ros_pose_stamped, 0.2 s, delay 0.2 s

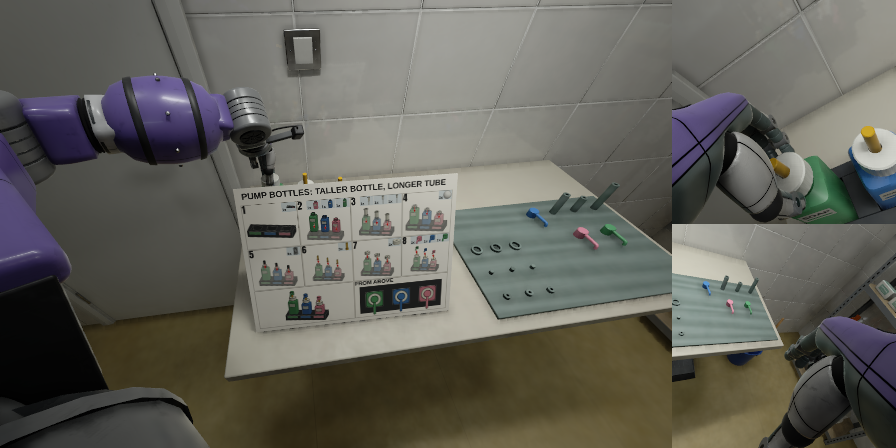R 438 -400 408, 0 0 -100, 100 0 0, 96, tips 15 -12 123, 21 106 124, 4 106 125, -13 107 122. L 455 496 177, -1 0 -100, -60 -80 0, 35, tips 15 -21 124, 24 -72 126, 5 -71 125, -11 -43 56. Base. Head 37 46. Camera 132 49 559, 56 42 -71, 60 -80 0
right_pose: {position: {x: 0.4383, y: -0.3996, z: 0.4084}, orientation: {x: -0.707, y: -0.707, z: -0.001, w: 0.000}}
right_gripper: {position: 0.0960}
right_thumb: {thumb_x: 0.0150, thumb_y: -0.0120, thumb_z: 0.1231}
right_index: {index_x: 0.0211, index_y: 0.1057, index_z: 0.1242}
right_middle: {middle_x: 0.0040, middle_y: 0.1062, middle_z: 0.1253}
right_ring: {ring_x: -0.0125, ring_y: 0.1067, ring_z: 0.1216}
left_pose: {position: {x: 0.4553, y: 0.4957, z: 0.1773}, orientation: {x: 0.949, y: -0.316, z: -0.004, w: 0.001}}
left_gripper: {position: 0.0353}
left_thumb: {thumb_x: 0.0151, thumb_y: -0.0211, thumb_z: 0.1243}
left_index: {index_x: 0.0238, index_y: -0.0717, index_z: 0.1257}
left_middle: {middle_x: 0.0055, middle_y: -0.0710, middle_z: 0.1248}
left_ring: {ring_x: -0.0108, ring_y: -0.0429, ring_z: 0.0559}
base: {forward: 0.0000, left: 0.0000, turn_left: 0.000}
head: {pan: 0.648, tilt: 0.797}

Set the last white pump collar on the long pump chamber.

right_pose: {position: {x: 0.4386, y: -0.3996, z: 0.4083}, orientation: {x: -0.707, y: -0.707, z: 0.000, w: 0.000}}
left_pose: {position: {x: 0.4542, y: 0.4955, z: 0.1764}, orientation: {x: 0.770, y: -0.638, z: 0.000, w: 0.001}}
left_gripper: {position: 0.0206}
left_thumb: {thumb_x: 0.0161, thumb_y: -0.0370, thumb_z: 0.1212}
left_index: {index_x: 0.0228, index_y: -0.0619, index_z: 0.1238}
left_middle: {middle_x: 0.0064, middle_y: -0.0648, middle_z: 0.1230}
left_ring: {ring_x: -0.0108, ring_y: -0.0429, ring_z: 0.0558}
